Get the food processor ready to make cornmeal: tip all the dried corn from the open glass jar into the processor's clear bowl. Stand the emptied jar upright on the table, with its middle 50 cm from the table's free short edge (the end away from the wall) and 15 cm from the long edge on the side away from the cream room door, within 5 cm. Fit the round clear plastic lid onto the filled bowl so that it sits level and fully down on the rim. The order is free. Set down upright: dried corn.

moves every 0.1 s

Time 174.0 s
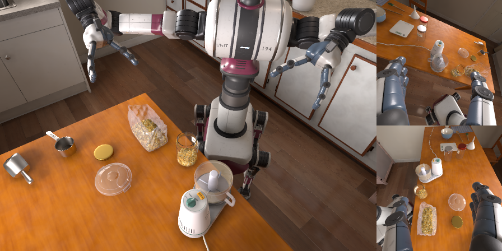C546 R440623431544565438420497440126t500425645i523574647m500574647r477574647e415632531 L579620401437562454429478567126t500576645i523426647m500426647r477426647e690595456

Lt500499500i500501500m500501500r500501500
L497502497499501500500t500491500i500509500m500509500r500509500
L491505493499503501500t500492502i500502501m500502501r500502501
L482512490498507502500t500487504i500506502m500506502r500506502
L473520489496510503500t500498499i500504499m500504499r500504499
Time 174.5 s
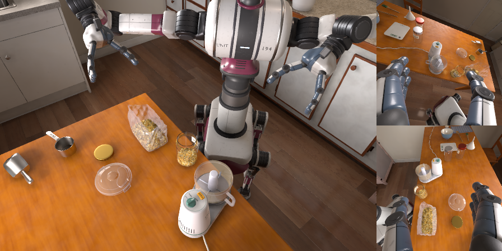C546 R440623431544565438420497440126t500425645i523574647m500574647r477574647e415632531 L573624398432560457435479573116t500566647i523432648m500432648r477432648e688594453

L468528494495512504500i500502499m500502499r500502499
L465534502495514504500i500501499m500501499r500501499
L466538510495514505500t500499498i500503499m500503499r500503499
L468540516495514505500t500498500i500501500m500501500r500501500e485514474
L470541520495515505500t500488502i500506501m500506501r500506501e485524472
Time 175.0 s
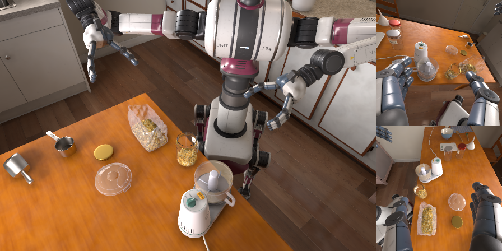C546 R440623431544565438420497440126t500425645i523574647m500574647r477574647e415632531 L555643401419551471457482588111t500565645i523436647m500436647r477436647e679597440

L471542521495515505500t500499500i500501500m500501500r500501500e485532472
L473543522495515505500t500493502i500505501m500505501r500505501e486539473
L474545521495515505500t500488502i500507501m500507501r500507501e486544475
L474545520494515505500t500503499i500498499m500498499r500498499e483546477
L475547517494514504500i500496499m500496499r500496499e480545479
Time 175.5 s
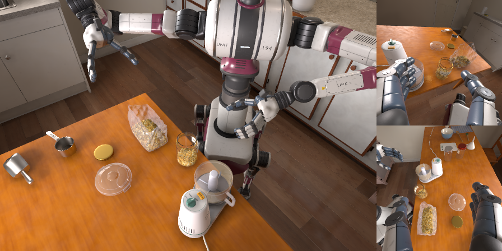C546 R440623431544565438420497440126t500425645i523574647m500574647r477574647e415632531 L541666412410542490484489598099t500558647i523441647m500441647r477441647e670617425

L476547513495514504500
L477548512495514505500
L478549510495514505500
L478550505495513504500
L479549501496510503500
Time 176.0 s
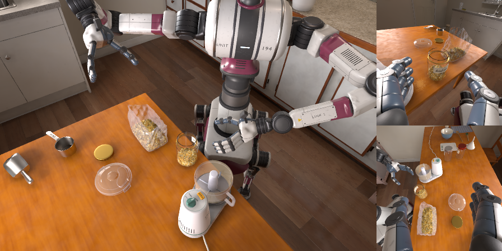C546 R440623431544565438420497440126t500425645i523574647m500574647r477574647e415632531 L528692417407535509509498600108t500563645i523438647m500438647r477438647e656635416

L480548499498507502500e466523489
L483542498499504501500e469520492
L485535497
L489525497
L493516499
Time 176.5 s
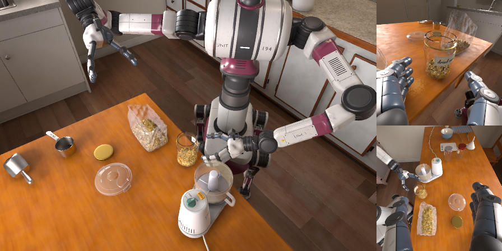C546 R440623431544565438420497440126t500425645i523574647m500574647r477574647e415632531 L520710416407534514515500599108t500564645i523438647m500438647r477438647e641646413

L496508500
hold
hold
L499500500
L494502501
L487505502
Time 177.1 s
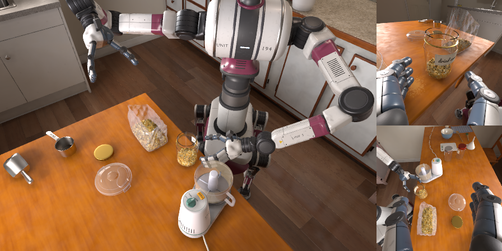C546 R440623431544565438420497440126t500425645i523574647m500574647r477574647e415632531 L518712416407534513514500599108t500564645i523438647m500438647r477438647e639648413

L477508503
L470511504
L468512506
L470511505
L475509503
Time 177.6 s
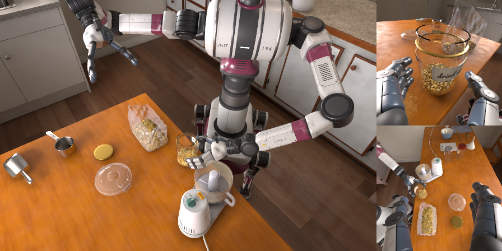C546 R440623431544565438420497440126t500425645i523574647m500574647r477574647e415632531 L504717418407534514515500599108t500564645i523438647m500438647r477438647e625655413

L480507502
L487505502
L493503501
hold
hold
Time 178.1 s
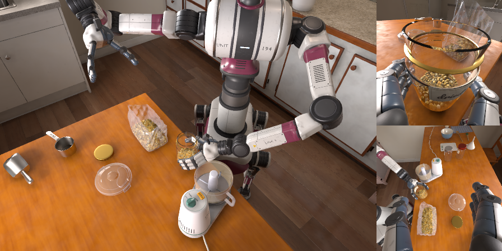C546 R440623431544565438420497440126t500425645i523574647m500574647r477574647e415632531 L497720419407534514514500599108t500564645i523438647m500438647r477438647e619658413

L500500500
Lt500494500i500504500m500504500r500504500
hold
Li500504500m500504500r500504500
Li500505500m500505500r500505500
hold
Lt500498500i500505500m500505500r500505500
Lt500498500i500505500m500505500r500505500
Lt500497500i500505500m500505500r500505500
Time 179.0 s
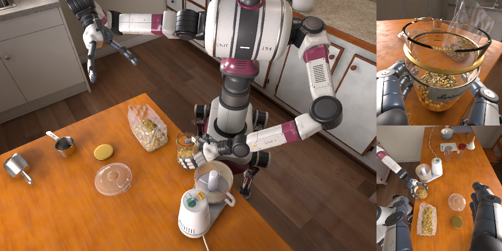C546 R440623431544565438420497440126t500425645i523574647m500574647r477574647e415632531 L497720419407534513514500599091t500557645i523448647m500448647r477448647e619658413

Lt500497500i500505500m500505500r500505500
Lt500496500i500505500m500505500r500505500
Lt500496500i500505500m500505500r500499500
Lt500496500i500505500m500505500r500499500
Lt500501500i500505500m500499500
Lt500499500i500501500m500501500
Lt500488500i500505500m500506500r500506500
Lt500477499i500510500m500512500r500512500
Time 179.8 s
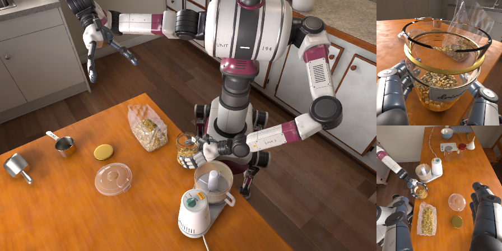C546 R440623431544565438420497440126t500425645i523574647m500574647r477574647e415632531 L497720419407534513514500599082t500552645i523454647m500452647r477450647e619658413

L500499500t500470497i500515499m500517499r500516500
L500495500i500516499
L500489500t500472497i500518499m500519499r500517500e505497499
L500480500t500473497i500518498r500518499
L500475500
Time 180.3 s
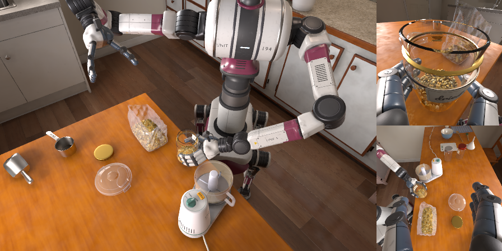C546 R440623431544565438420497440126t500425645i523574647m500574647r477574647e415632531 L497714419407534513514500599079t500549645i523454647m500452647r477450647e621657413

L500476500
L500484500
L500492500
L500497501
hold
hold
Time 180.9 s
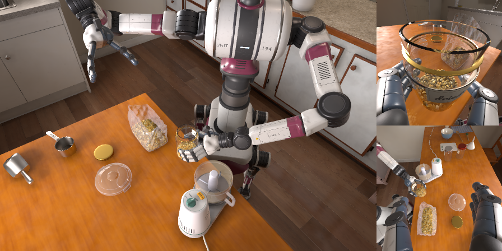C546 R440623431544565438420497440126t500425645i523574647m500574647r477574647e415632531 L497708419407534513514500599079t500549645i523455647m500452647r477450647e622653411

L501497500502499500500
L501495500505498499500
L502492500510496499500
L503489501514494499500
L504487501516493499500
